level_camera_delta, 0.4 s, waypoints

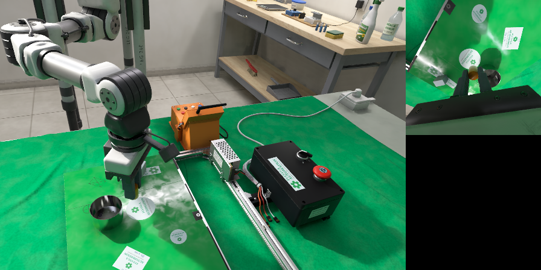R -106 435 394, 0 100 0, -19 0 -98, 21. Camera 1279, 5 59 81, 100 -9 0

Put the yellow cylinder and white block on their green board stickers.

R512540505500500500479
